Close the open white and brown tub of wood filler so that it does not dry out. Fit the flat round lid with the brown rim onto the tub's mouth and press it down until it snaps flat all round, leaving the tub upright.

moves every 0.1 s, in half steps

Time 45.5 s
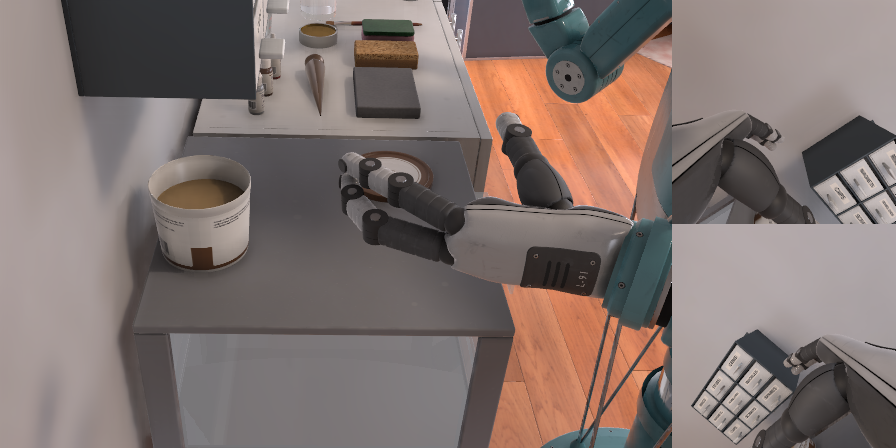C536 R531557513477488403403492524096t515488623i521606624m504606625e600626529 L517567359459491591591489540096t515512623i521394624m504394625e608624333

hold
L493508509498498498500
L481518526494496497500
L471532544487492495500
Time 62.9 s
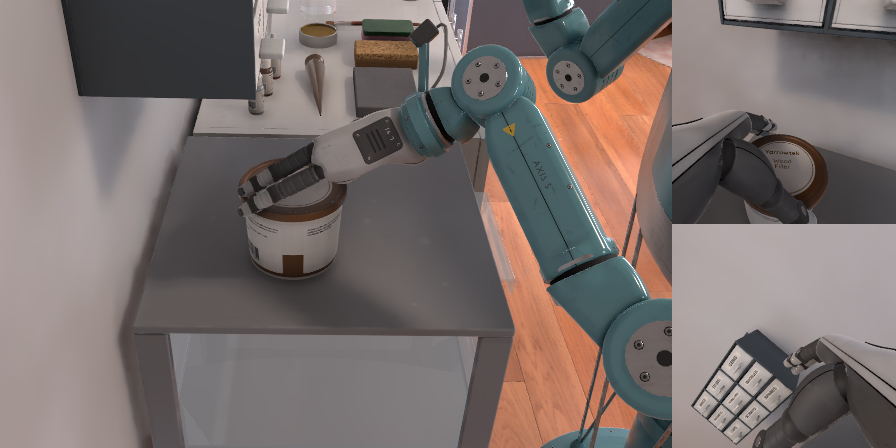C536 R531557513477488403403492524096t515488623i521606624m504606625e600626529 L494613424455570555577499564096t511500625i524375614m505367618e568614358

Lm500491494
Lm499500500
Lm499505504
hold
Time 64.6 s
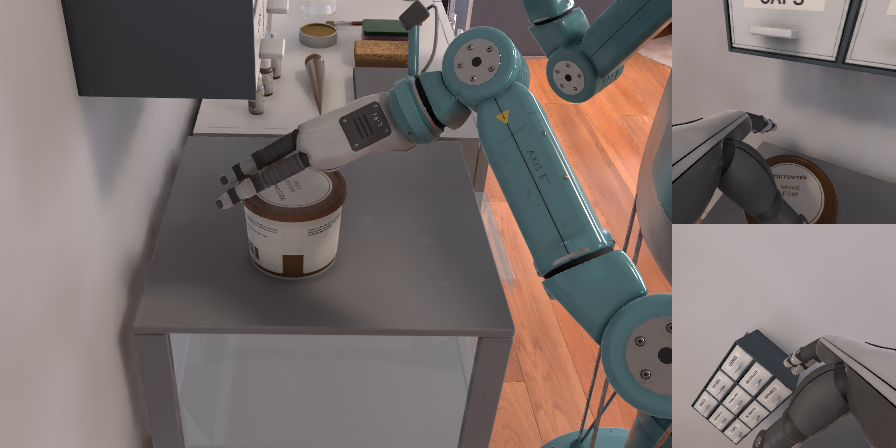C536 R531557513477488403403492524096t515488623i521606624m504606625e600626529 L491607420455570555577499564096t509516621i524375614m504360614e566611357

Lt516491504i500497498
Lt549463501i501491492m500496497
Lt564433485i502488489m500492493
Lt546413463i503486487m500491492
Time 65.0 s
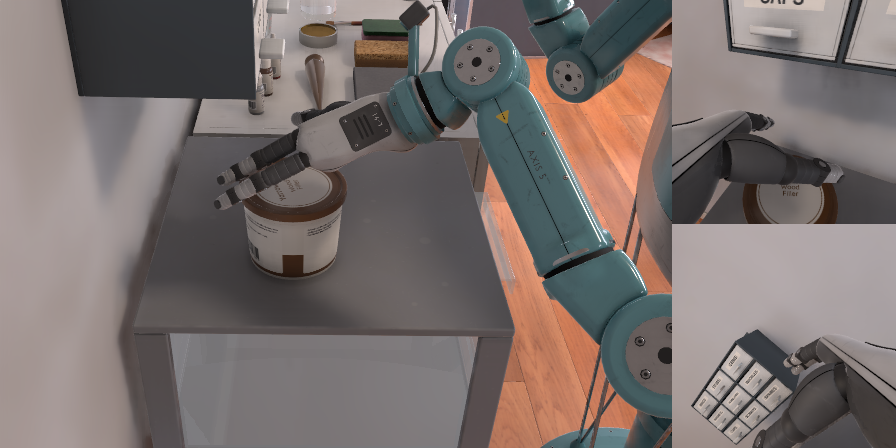C536 R531557513477488403403492524096t515488623i521606624m504606625e600626529 L491607420455570555577499564096t557483622i524369609m504356611e566611357

Lt500414453i502490490m500492493
hold
Lt484477486i501497496m500497497
Lt493497500i497505505m500506506
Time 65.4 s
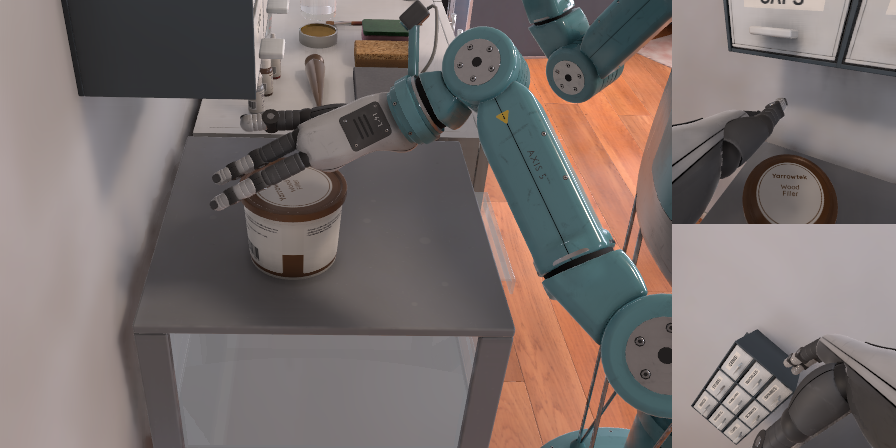C536 R531557513477488403403492524096t515488623i521606624m504606625e600626529 L491607420455570555577499564031t561400577i526361602m504348603e566611357

Lt496512509i491534522m499542522
Lt488526512i491568526m500590508
Lt477539506i496579514m502594469
Lt469542495i499553502m502560450
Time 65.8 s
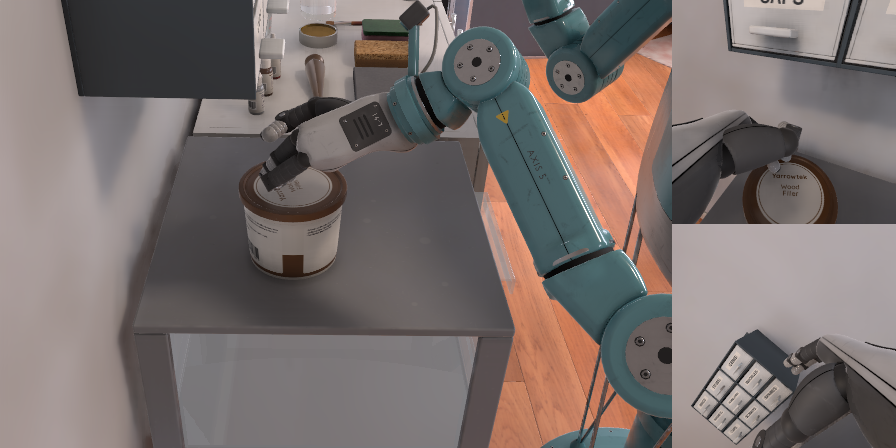C536 R531557513477488403403492524096t515488623i521606624m504606625e600626529 L491607420455570555577499564000t541431589i517435628m505448599e566611357

Lt477530493
Lt487516495i499507499
Lt495506498i500503499m500501496
L500502500
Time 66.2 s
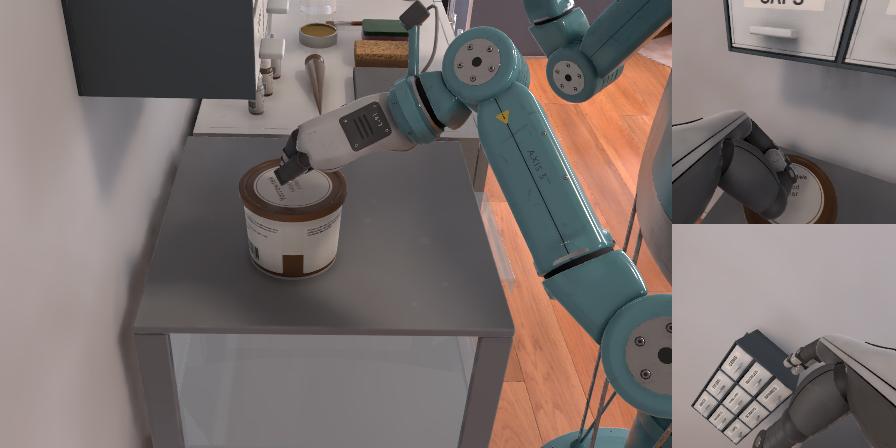C536 R531557513477488403403492524096t515488623i521606624m504606625e600626529 L491607420455570555577499564000t524454582i517449625m506456575e566611357

L500516500t498502499i501504499
L500530500i500501500
L500532500t499501499i500501500
L500530500t499500499
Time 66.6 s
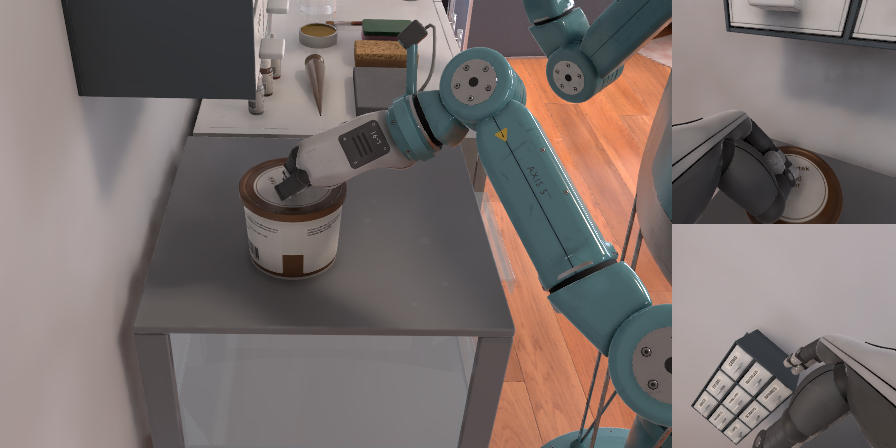C536 R531557513477488403403492524096t515488623i521606624m504606625e600626529 L490612420454570555576499564000t522456581i517452624m506456575e568613356

L500526502
L502528502
hold
hold
hold
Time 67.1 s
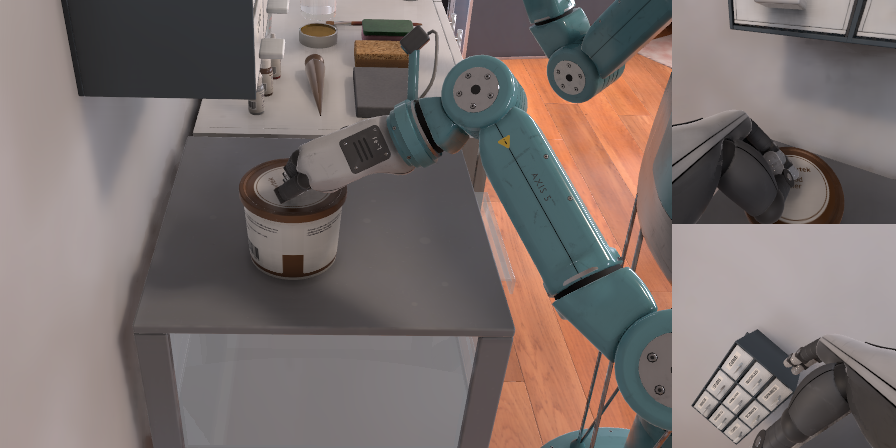C536 R531557513477488403403492524096t515488623i521606624m504606625e600626529 L490612419453569555576500565000t521456580i518454624m506456575e569614356

L500488502i499498501
L502472502
L507444495i499499500
L518426486
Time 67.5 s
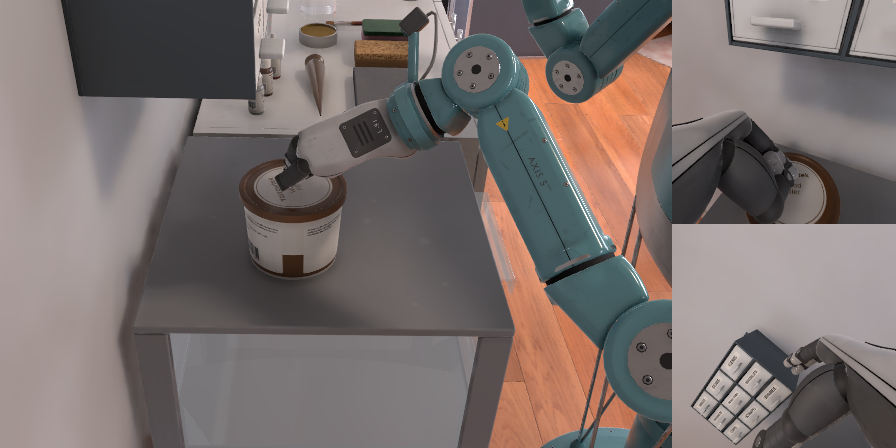C536 R531558513477488403403493524096t515488623i521606624m504606625e600626529 L491607419455570555576499564000t521456580i517453624m506456575e567612357

L531422470i500499500e482470482
L543432457
L548442448
L548450450i500498501
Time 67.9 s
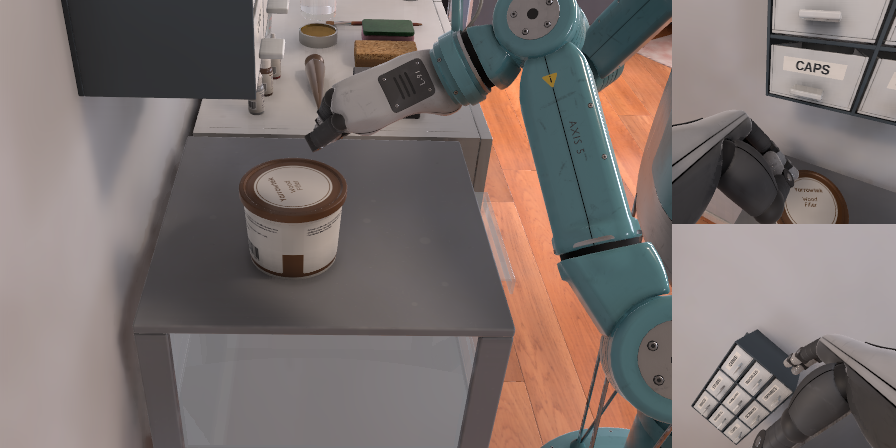C536 R531557513477488403403492524096t515488623i521606624m504606625e600626529 L500592411455570555577499564000t521456580i518454624m506456575e565607352

L541460457
L530470466
L516484482
L505496493
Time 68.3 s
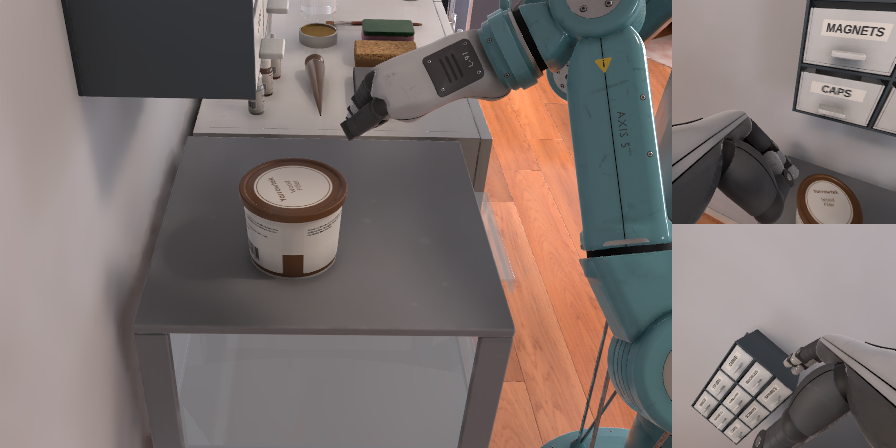C536 R531557513477488403403492524096t515488623i521606624m504606625e600626529 L506585404455570555577499564000t521456580i518452625m506456575e565605347

hold
L500500500
hold
Lt499500508i499491502m500500504
Lt498509529i499478504m500497520
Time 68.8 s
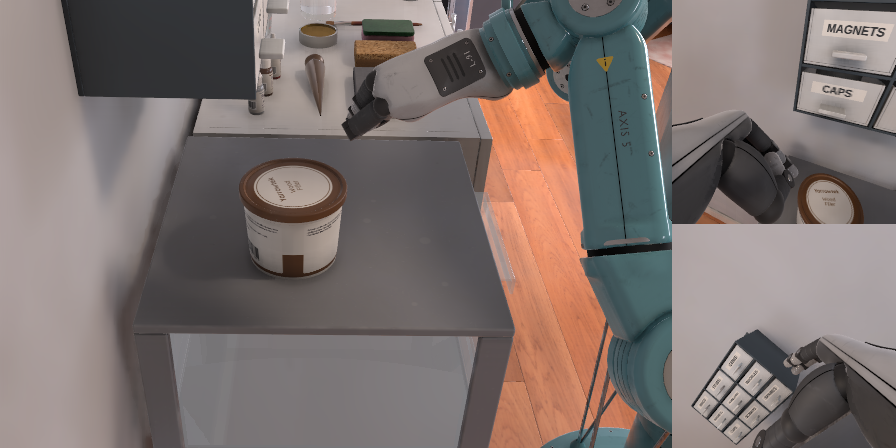C536 R531557513477488403403492524096t515488623i521606624m504606625e600626529 L506585404455570555577499564000t521455585i517449626m506457577e565605347

Lt495533543i500455503m498475542
Lt495551533i502455500m498452543
Lt497545514i504462495m499443527
Lt499527500
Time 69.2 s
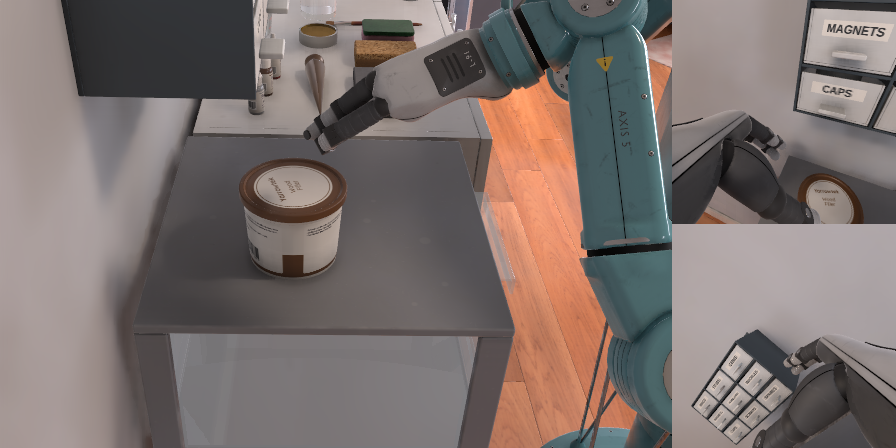C536 R531557513477488403403492524096t515488623i521606624m504606625e600626529 L506585404455570555577499564077t516500625i519404627m504413625e565605347

Lt500511498m500481500
Lt500505499
hold
hold
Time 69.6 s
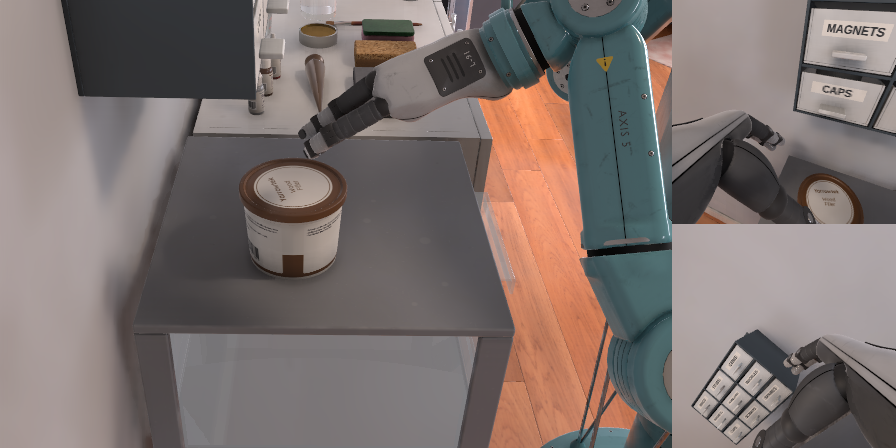C536 R531557513477488403403492524096t515488623i521606624m504606625e600626529 L506585404455570555577499564096t516512623i520399626m504394625e565605347

hold
hold
hold
hold
